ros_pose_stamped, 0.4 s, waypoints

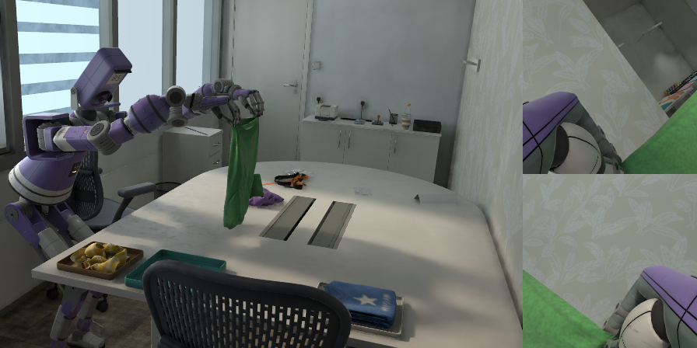R 790 -120 481, 59 26 -77, 70 31 64, 0, tips 10 40 124, 19 51 126, 3 52 127, -13 47 122. L 793 123 480, 58 -28 -77, -69 33 -64, 0, tips 16 -40 126, 19 -53 126, 5 -49 127, -12 -47 122. Base. Camera 1395 -1856 782, -27 93 -26, 96 29 6
right_pose: {position: {x: 0.7898, y: -0.1196, z: 0.4807}, orientation: {x: 0.511, y: 0.789, z: 0.287, w: 0.186}}
right_gripper: {position: 0.0000}
right_thumb: {thumb_x: 0.0099, thumb_y: 0.0396, thumb_z: 0.1236}
right_index: {index_x: 0.0190, index_y: 0.0507, index_z: 0.1256}
right_middle: {middle_x: 0.0027, middle_y: 0.0523, middle_z: 0.1274}
right_ring: {ring_x: -0.0128, ring_y: 0.0473, ring_z: 0.1217}
left_pose: {position: {x: 0.7929, y: 0.1232, z: 0.4796}, orientation: {x: -0.501, y: 0.795, z: -0.289, w: 0.183}}
left_gripper: {position: 0.0000}
left_thumb: {thumb_x: 0.0163, thumb_y: -0.0399, thumb_z: 0.1262}
left_index: {index_x: 0.0188, index_y: -0.0527, index_z: 0.1262}
left_middle: {middle_x: 0.0054, middle_y: -0.0491, middle_z: 0.1270}
left_ring: {ring_x: -0.0120, ring_y: -0.0471, ring_z: 0.1219}
base: {forward: 0.0000, left: 0.0000, turn_left: 0.000}

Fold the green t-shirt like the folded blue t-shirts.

right_pose: {position: {x: 0.7903, y: -0.1186, z: 0.4806}, orientation: {x: 0.511, y: 0.789, z: 0.288, w: 0.186}}
right_thumb: {thumb_x: 0.0175, thumb_y: 0.0626, thumb_z: 0.1141}
right_index: {index_x: 0.0199, index_y: 0.0363, index_z: 0.1190}
right_middle: {middle_x: 0.0047, middle_y: 0.0410, middle_z: 0.1215}
right_ring: {ring_x: -0.0121, ring_y: 0.0479, ring_z: 0.1216}
left_pose: {position: {x: 0.7916, y: 0.1241, z: 0.4808}, orientation: {x: -0.501, y: 0.795, z: -0.289, w: 0.183}}
left_thumb: {thumb_x: 0.0181, thumb_y: -0.0697, thumb_z: 0.1141}
left_index: {index_x: 0.0194, index_y: -0.0352, index_z: 0.1192}
left_middle: {middle_x: 0.0052, middle_y: -0.0402, middle_z: 0.1217}
left_ring: {ring_x: -0.0120, ring_y: -0.0470, ring_z: 0.1219}
base: {forward: 0.0000, left: 0.0003, turn_left: 0.000}
